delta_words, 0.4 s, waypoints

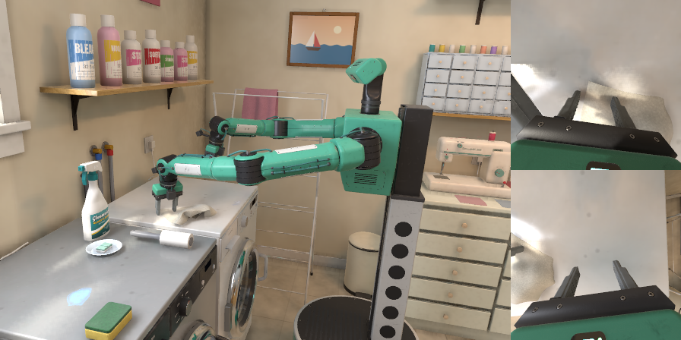R -189 472 1677, -20 98 5, 22 -1 97, 64. L -339 588 1442, -12 97 20, 81 -2 58, 59. Camera 603, 1 27 96, 100 -4 0

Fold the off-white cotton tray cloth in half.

R right 0 cw 1 L right 2 down 3 away 2 tipaway 0 open 1
